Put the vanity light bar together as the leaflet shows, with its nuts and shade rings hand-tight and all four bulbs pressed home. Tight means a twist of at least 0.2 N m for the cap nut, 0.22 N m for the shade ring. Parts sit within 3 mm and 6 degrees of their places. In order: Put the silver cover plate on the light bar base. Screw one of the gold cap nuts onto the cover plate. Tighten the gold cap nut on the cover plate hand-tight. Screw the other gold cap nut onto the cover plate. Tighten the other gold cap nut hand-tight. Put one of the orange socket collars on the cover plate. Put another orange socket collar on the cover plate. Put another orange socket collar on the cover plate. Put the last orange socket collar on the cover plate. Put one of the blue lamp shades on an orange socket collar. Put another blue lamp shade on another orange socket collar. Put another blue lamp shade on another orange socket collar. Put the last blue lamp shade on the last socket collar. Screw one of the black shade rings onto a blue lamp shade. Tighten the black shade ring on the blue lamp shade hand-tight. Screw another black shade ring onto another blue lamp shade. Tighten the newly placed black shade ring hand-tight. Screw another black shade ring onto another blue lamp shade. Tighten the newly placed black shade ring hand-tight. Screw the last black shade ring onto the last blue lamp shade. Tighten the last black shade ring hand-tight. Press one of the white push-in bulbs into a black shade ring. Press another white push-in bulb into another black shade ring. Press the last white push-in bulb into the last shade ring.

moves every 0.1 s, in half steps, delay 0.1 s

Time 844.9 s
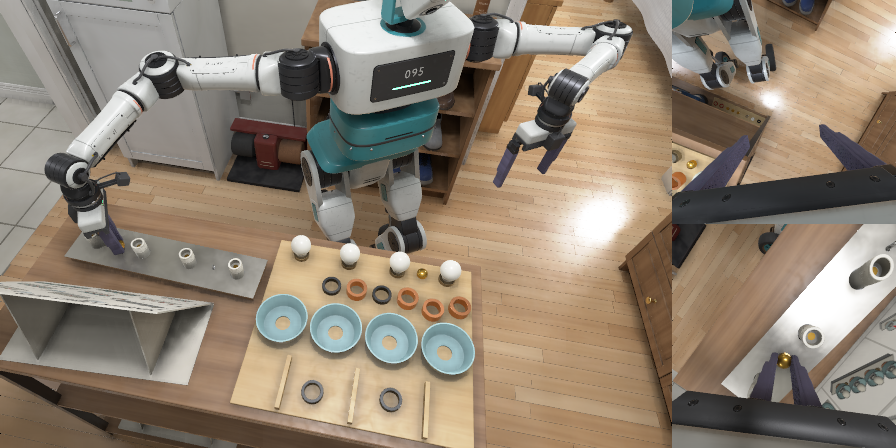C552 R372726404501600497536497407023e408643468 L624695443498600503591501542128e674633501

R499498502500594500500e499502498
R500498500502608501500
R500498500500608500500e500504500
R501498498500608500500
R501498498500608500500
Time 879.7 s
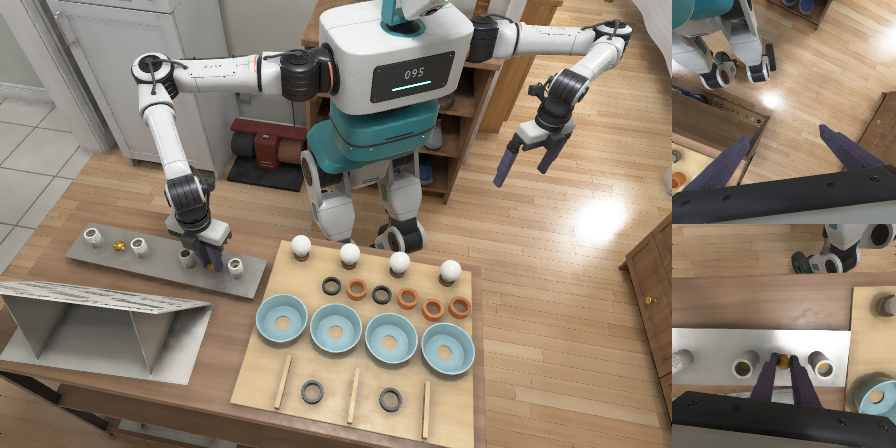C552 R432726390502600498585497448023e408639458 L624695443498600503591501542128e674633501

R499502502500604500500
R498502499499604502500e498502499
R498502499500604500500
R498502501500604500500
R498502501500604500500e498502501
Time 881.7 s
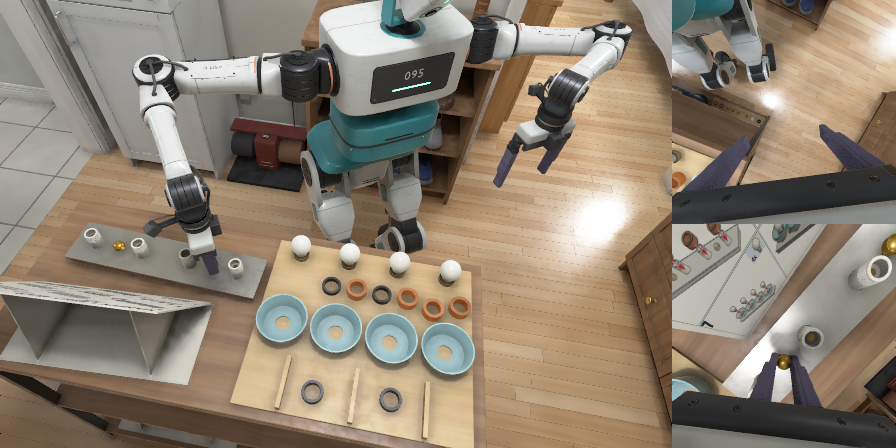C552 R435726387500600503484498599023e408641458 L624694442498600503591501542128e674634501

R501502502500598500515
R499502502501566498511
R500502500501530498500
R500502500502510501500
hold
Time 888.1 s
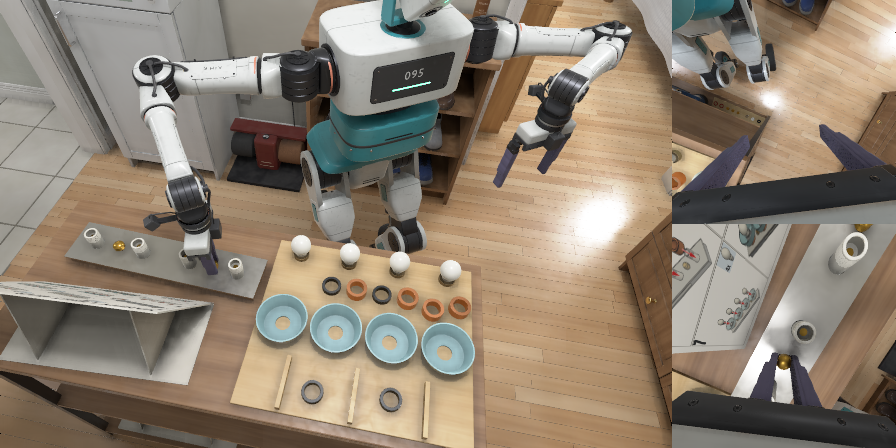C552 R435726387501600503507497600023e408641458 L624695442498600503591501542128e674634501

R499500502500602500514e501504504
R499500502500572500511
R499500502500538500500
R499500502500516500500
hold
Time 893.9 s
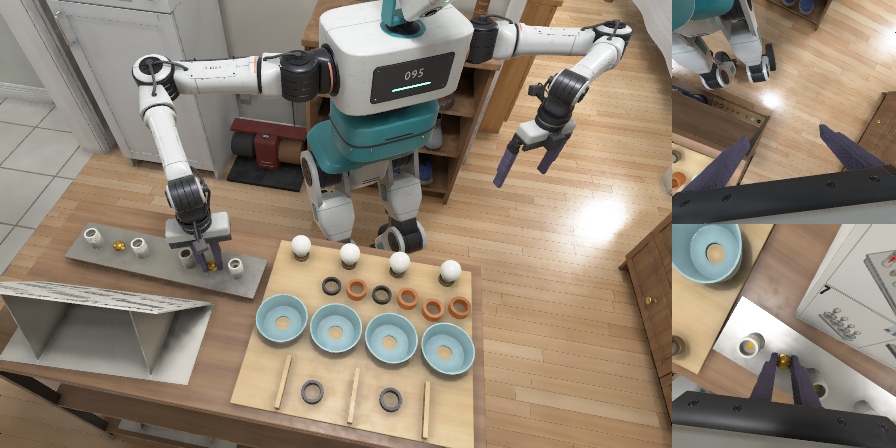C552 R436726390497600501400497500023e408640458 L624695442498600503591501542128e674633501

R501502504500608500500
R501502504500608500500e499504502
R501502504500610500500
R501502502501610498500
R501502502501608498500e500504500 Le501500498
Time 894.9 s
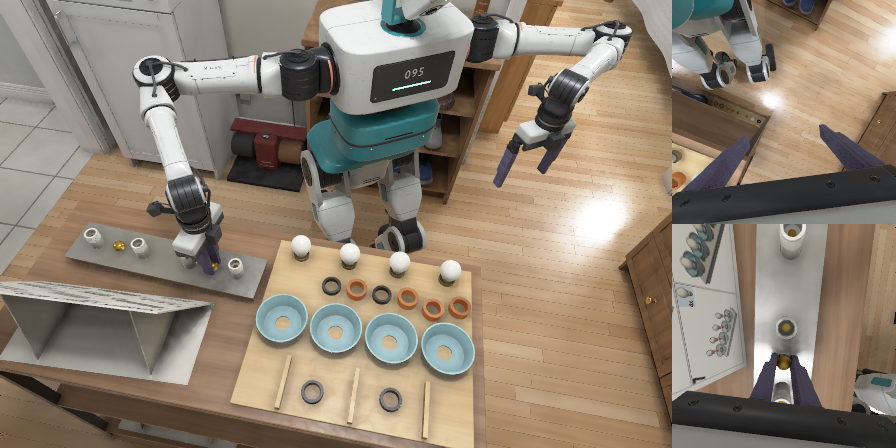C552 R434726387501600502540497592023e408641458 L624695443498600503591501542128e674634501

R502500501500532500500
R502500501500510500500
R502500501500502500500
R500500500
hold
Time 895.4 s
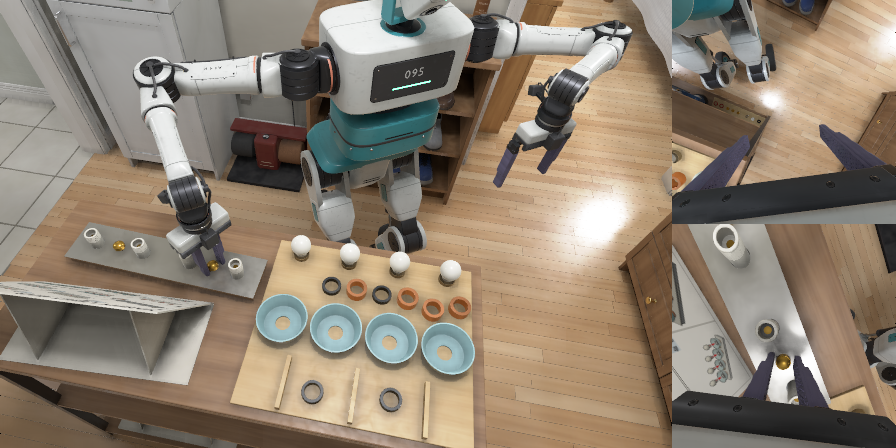C552 R433726388502600502568497573034e408641458 L624695443498600503591501542128e674634501

hold
hold
R500500500500454500500
R500500500500408500500e499500502
R500500500500392500500
R500500500500392500500
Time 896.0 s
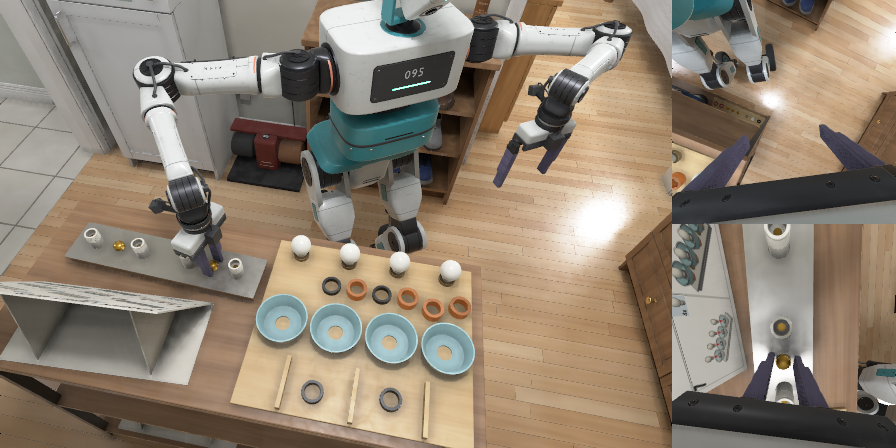C552 R434726387501600503519497598034e408641458 L624695443498600503591501542128e674634501

R500500500500392500500e502502501
R500500500500390500500
R500500500500390500500
R500502500500392500500e502502501
R501500498500392500500
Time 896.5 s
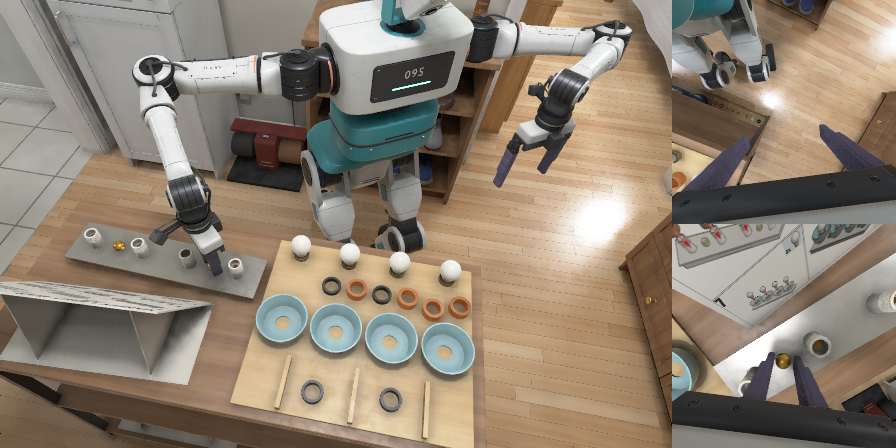C552 R436727389498600502424497565034e408641458 L624695443498600503591501542128e674634501

R500500500500392500500
R500500500500392500500
R500498500501390498500e501504502
R500500500501390498500
R498500499500392500500
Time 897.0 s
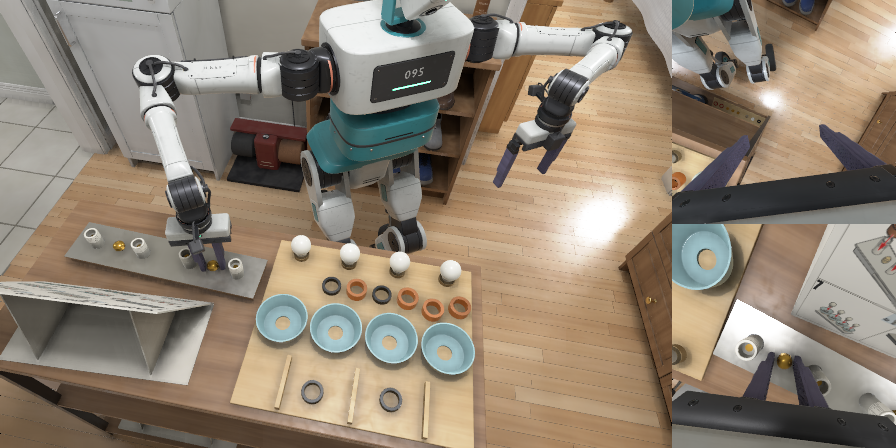C552 R436727391498600500406498467034e408640458 L624695443498600503591501542128e674634501

R500500500500392500500
R502502501500392500500e498500499
R500500500500392500500
R498500501500392500500
R498500499500392500500e498500501
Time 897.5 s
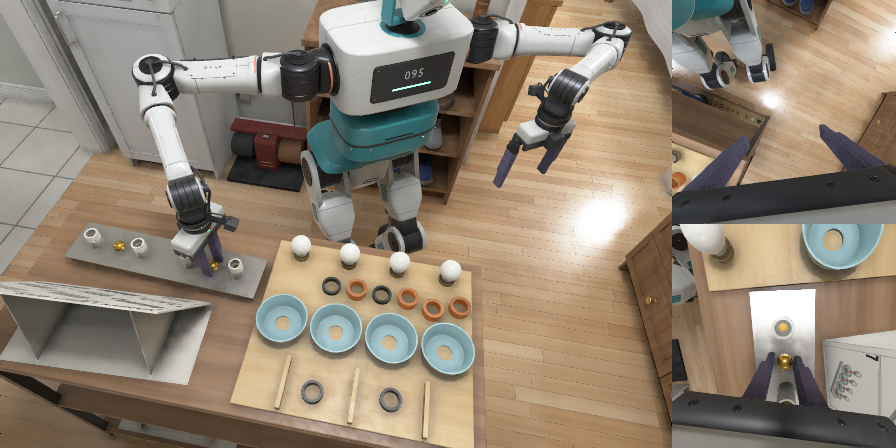C552 R434727392499600497481497402034e408639458 L624695443498600503591501542128e674634501

R500500500500390500500
R500500500500390500500
R500500500500392500500e499502498
R500500500500392500500
R500500500500392500500
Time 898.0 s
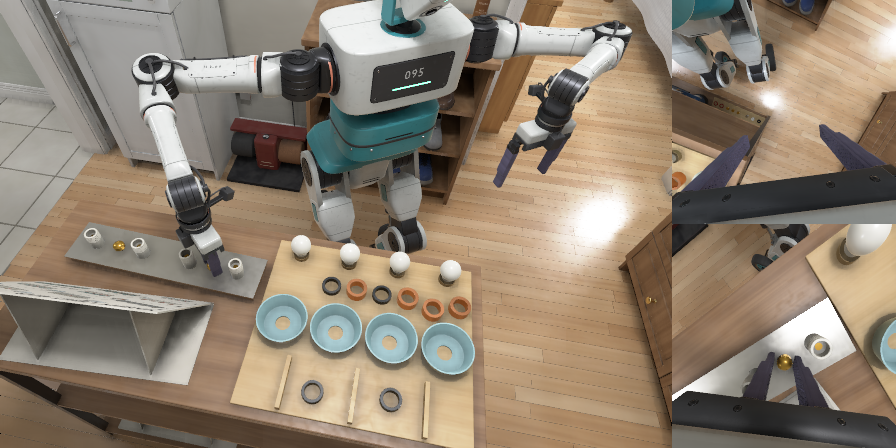C552 R432727390502600497575497434034e408639458 L624695443498600503591501542128e674634501

R500500500500392500500e499502498
R500500500500398500466
R500500500500430500500
R500500500500468500500
R501500498500490500500
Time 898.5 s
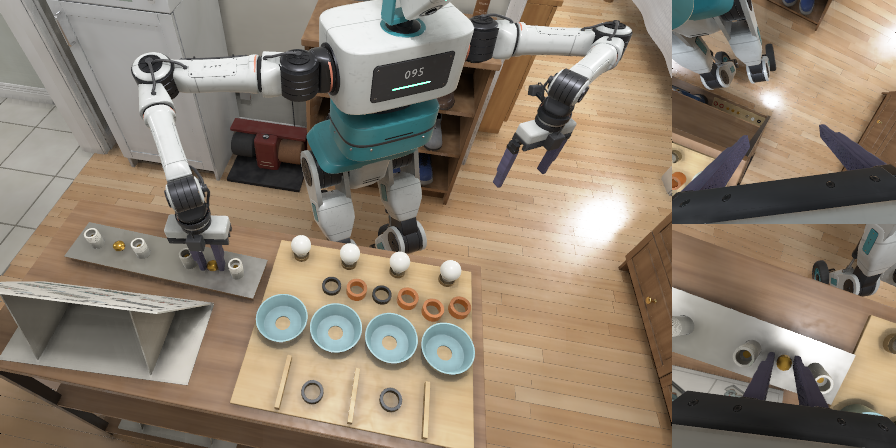C552 R432727389503600499600497503029e408638458 L624695443498600503591501542128e674634501

hold
hold
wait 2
R500500500500546500500
R500500500500592500500e501502496
R500502500500608500500
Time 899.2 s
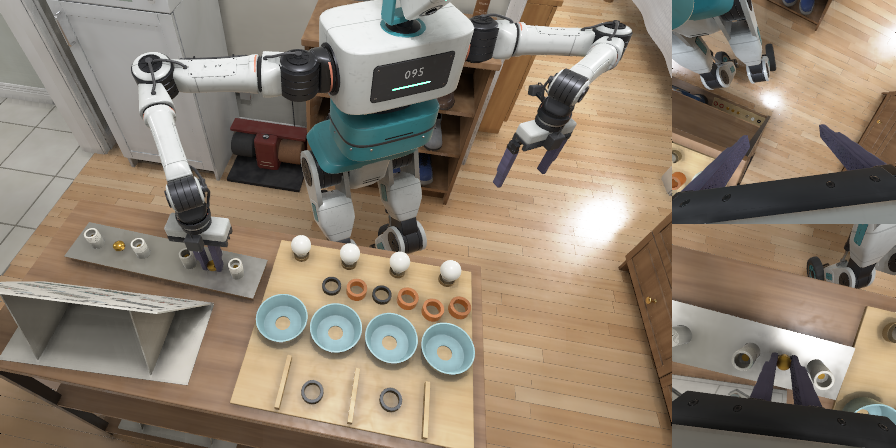C552 R432727389503600499598497479023e408638458 L624695443498600503591501542128e674634501

R500502500502608501500e499504498
R500500500502608501500
R500500500500610500500e498504499
R498500499500610500500
R498500499500608500500e498502499
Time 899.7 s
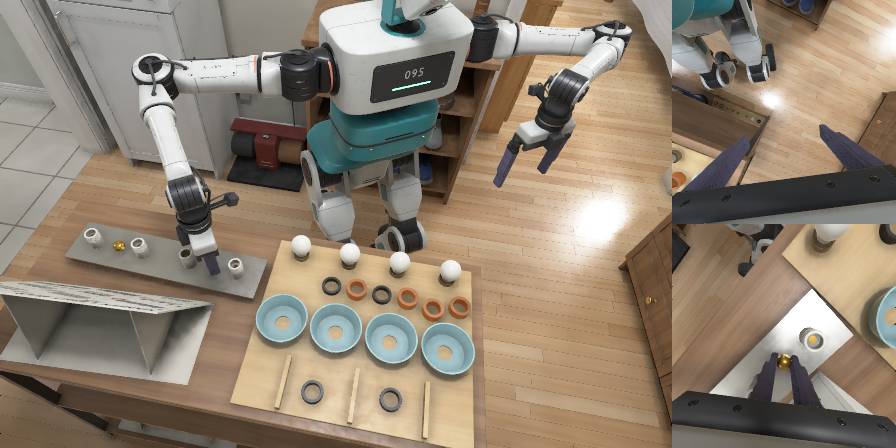C552 R433727391500600497521497402023e408639458 L624695443498600503591501542128e674634501

R498500499502608501500
R499502502500610500500e498502499
R499502502500610500500
R499502502500608500500e498504501
R499502502500608500500
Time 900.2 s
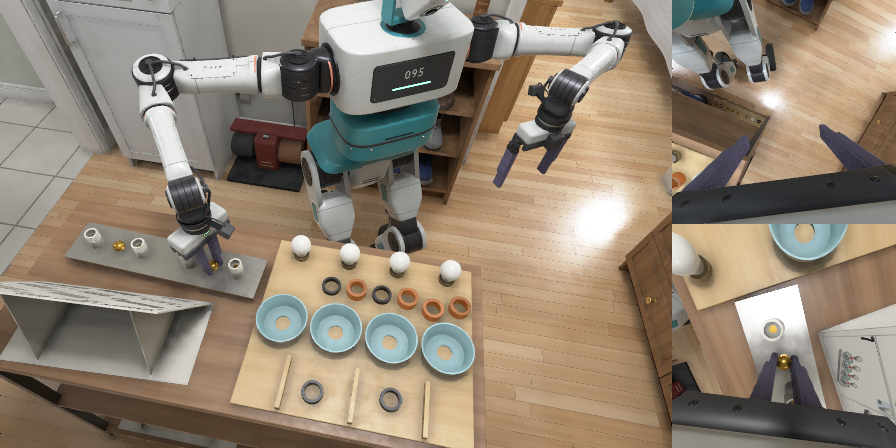C552 R435727391498600498433497426023e408639458 L624695443498600503591501542128e674634501

R499502502500608500500
R499502504500608500500e499504502
R499502504500610500500
R499502504500610500500
R499502504500608500500e499504502 Le501500498
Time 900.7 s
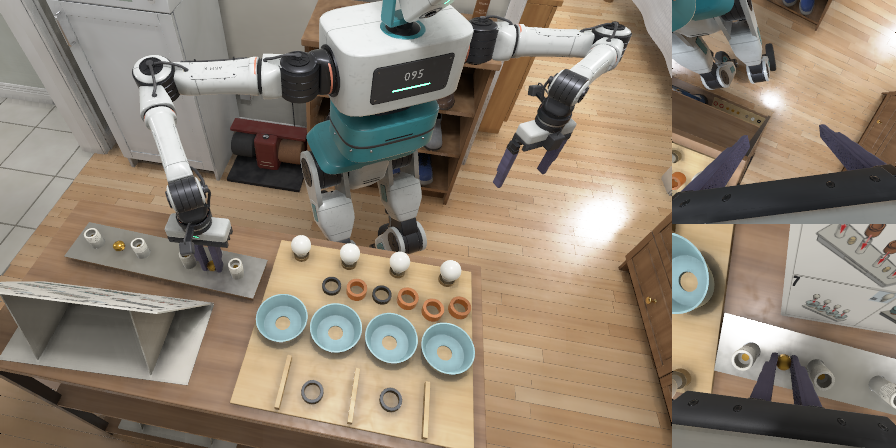C552 R436727389497600501405497531023e408640458 L624695442498600503591501542128e674635501

R499502504500608500500
R501502502501610498500
R501502502501610498500e499502502
R501502502500608500500 Le499492502
R501502502500608500500e501508502
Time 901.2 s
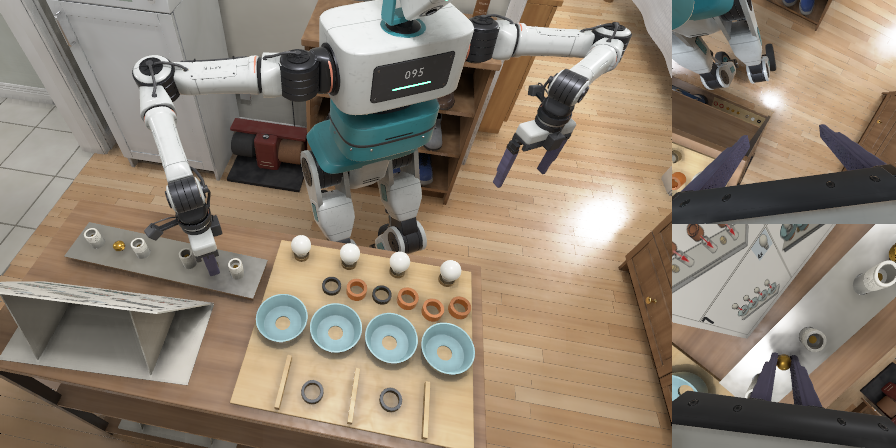C552 R435727387500600503479497598023e408640458 L624695443498600503591501542128e674634501

R501502502500608500500
R499502502500608500500
R500502500500602500514
R500502500500570500511e499504502
R500502500500532500500
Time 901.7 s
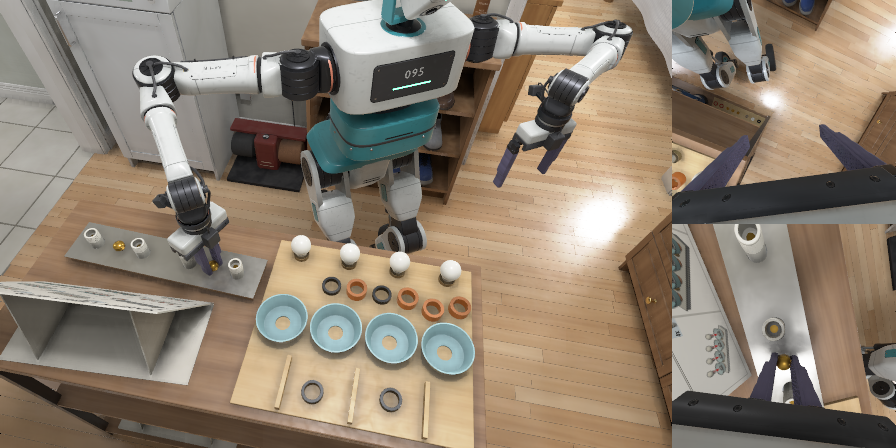C552 R433727388502600502564497576023e408641458 L624695443498600503591501542128e674634501

R500502500500510500500
hold
R500500500500500500500
hold
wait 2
R500500500500454500500
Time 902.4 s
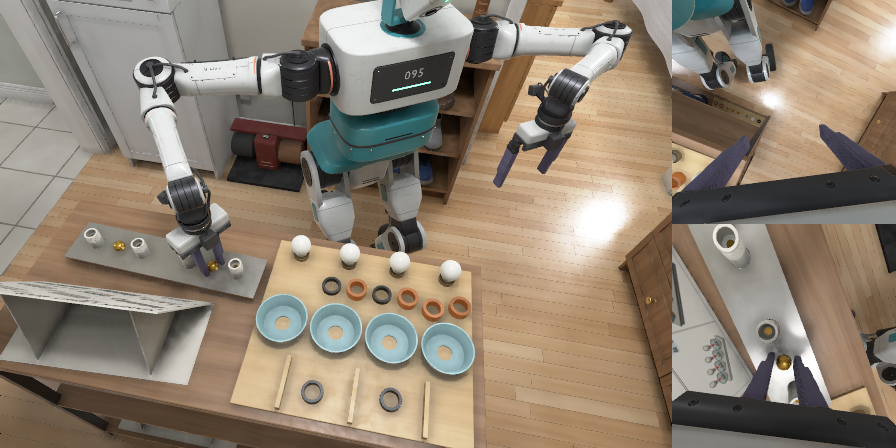C552 R433727388502600502568497573034e408641458 L624695443498600503591501542128e674634501

R500500500500406500500
R500500500500392500500e501500502
R500500500500392500500
R500500500500392500500
R501500498500392500500e502500501
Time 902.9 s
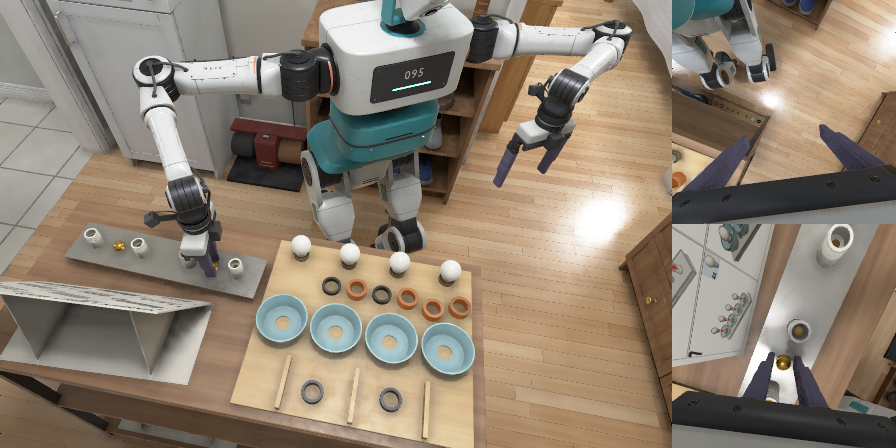C552 R435727388500600503478497597034e408640458 L624695443498600503591501542128e674634501

R501500498500390500500
R500500500500390500500
R500500500500392500500e499500502
R500500500500392500500
R500500500501392498500
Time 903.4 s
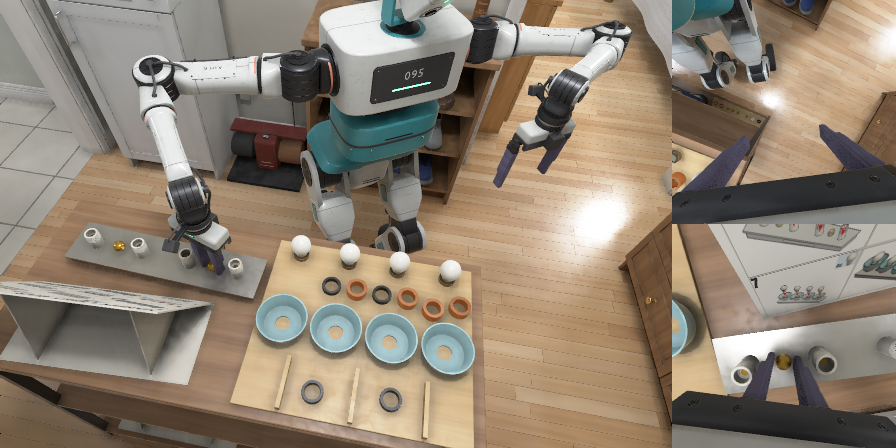C552 R436727389497600502404497529034e408640458 L624695443498600503591501542128e674634501

R500500500501392498500e500502500 Le501500498
R500500500500392500500
R500500500500390500500
R501502502500390500500e502500501
R500500500500392500500
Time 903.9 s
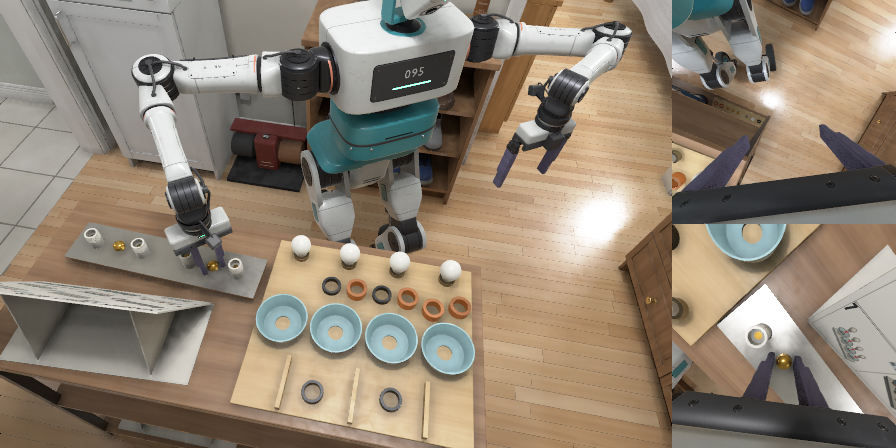C552 R435727391497600499427497432034e408639458 L624695443498600503591501542128e674635501

R500498500500392500500
R500500500500392500500e498500499
R500500500500392500500
R500500500500392500500
R500500500500390500500e498500499
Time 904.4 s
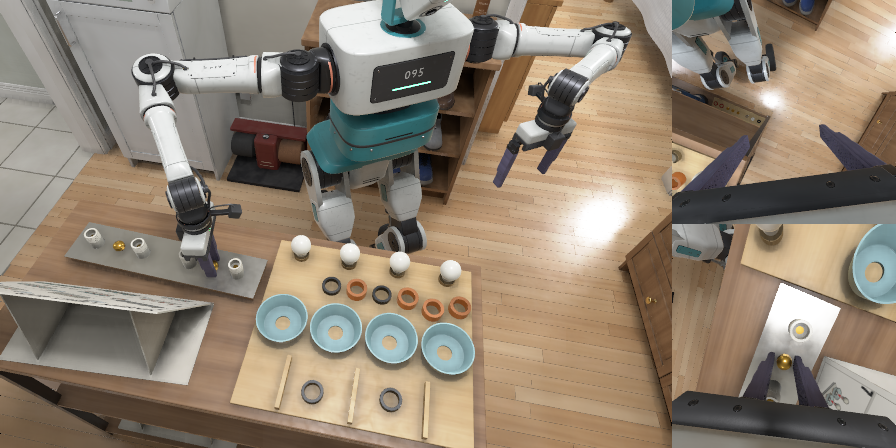C552 R433727391500600497522497403034e408639458 L624695443498600503591501542128e674635501

R500500500500390500500
R500500500500392500500e501500498
R500500500500392500500
R500500500500392500500e498504499
R500500500502398501466
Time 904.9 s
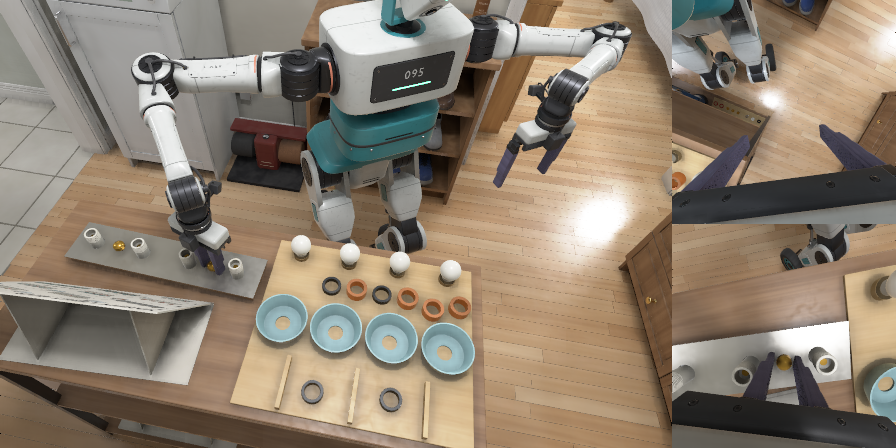C552 R432727390503600498596497471034e408639458 L624695443498600503591501542128e674635501

R500500500500432500500
R499500502500468500500
hold
R500500500500498500500
hold
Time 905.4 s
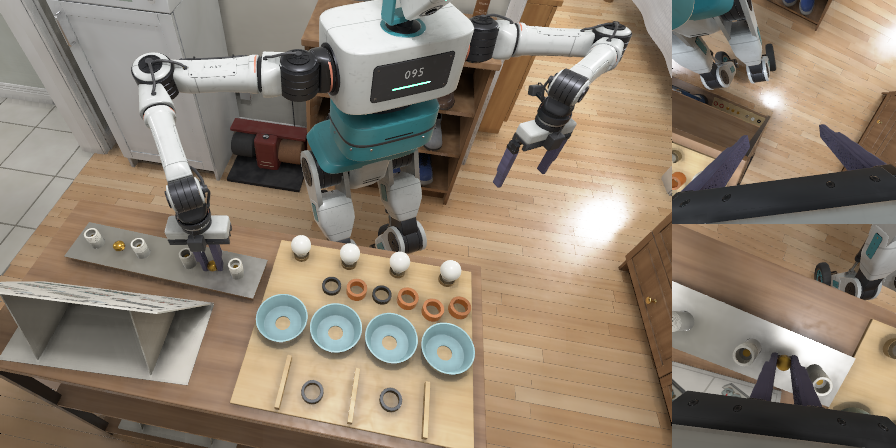C552 R432727389503600499600497504023e408638458 L624695443498600503591501542128e674635501

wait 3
R500500500500544500500
R500500500500586500500e498506499
R500500500500600500500
R500500500500602500500
R498500499502602501500
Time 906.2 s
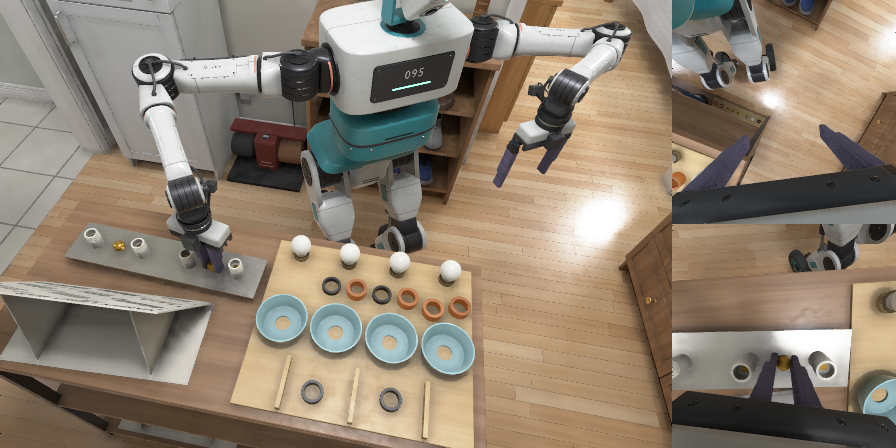C552 R432727390502600498583497445023e408639458 L624695443498600503591501542128e674635501

R498500499502600501500e499502498
R498500499500600500500
R498500499500602500500e498504501
R498500501500602500500
R496500501502602501500
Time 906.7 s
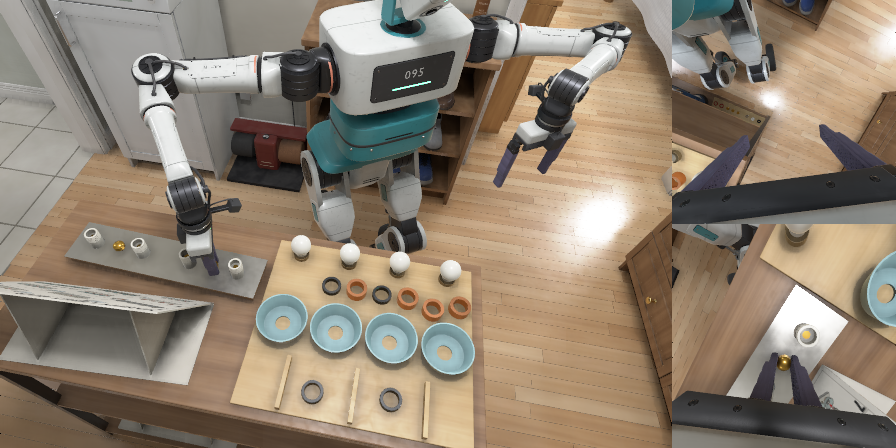C552 R434727391500600497501497400023e408639458 L624695443498600503591501542128e674635501

R498500501502602501500e498504499
R498500501500602500500 Le499492502
R497502503500602500500
R497502503502602501500
R497502503502602501500e500504500 Le500498500
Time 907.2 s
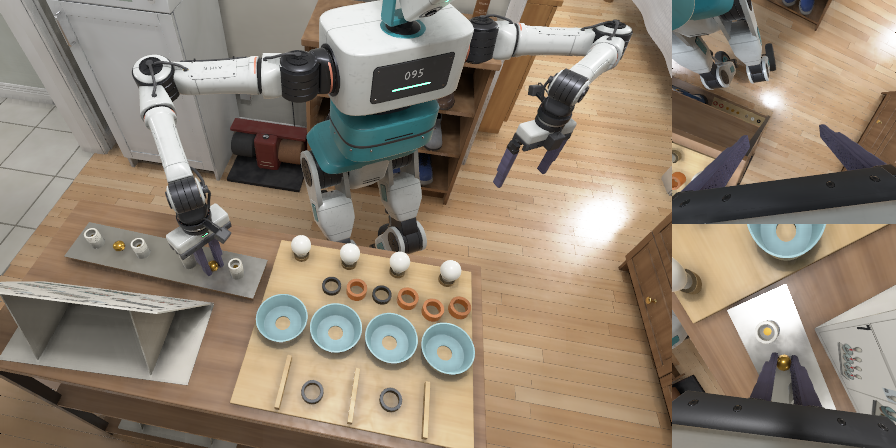C552 R436727391498600498418497443023e408639458 L624695443498600503591501542128e674634501

R499502504502602501500
R498502506502602501500
R498502506502600501500e499504502 Le500498500
R500500506502600501500
R501500504502602501500
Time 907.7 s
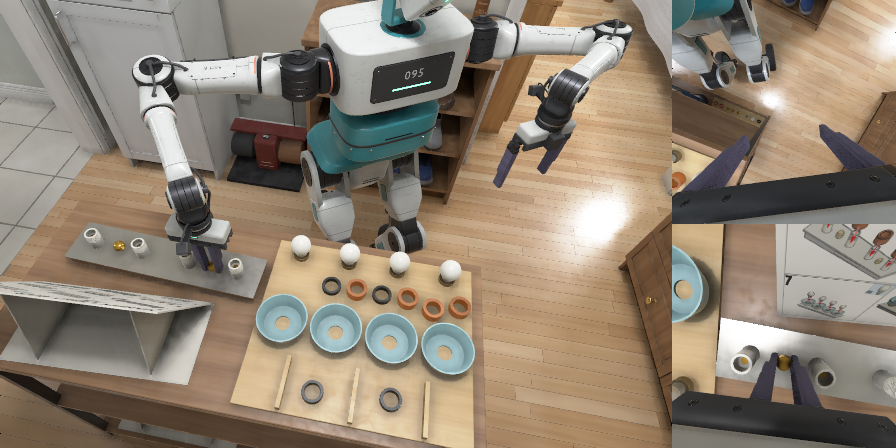C552 R436727389498600501407497536023e408640458 L624695442498600503591501542128e674633501

R501500504500602500500e501502502
R501502504501598498500
R501502504501580498500
R501502504501560498500
R501500504502542501500
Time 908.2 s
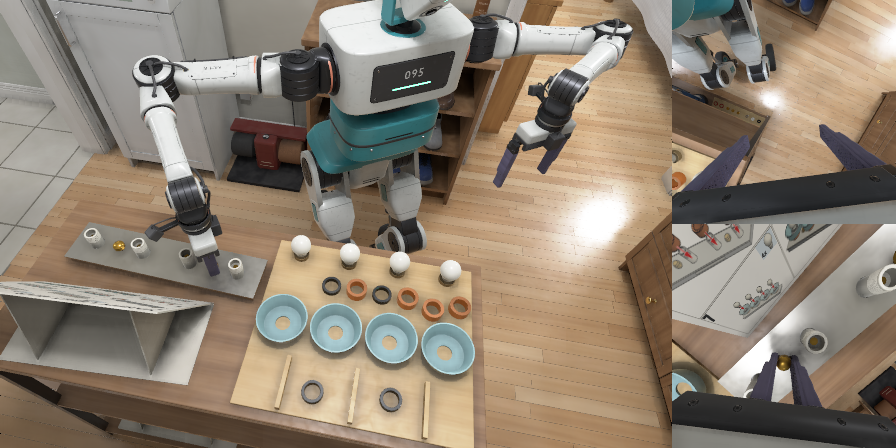C552 R435727387499600502462498592023e408640458 L624695443498600503591501542128e674633501

R501500502502530501500e501508502
R501500502501518498500
hold
hold
hold
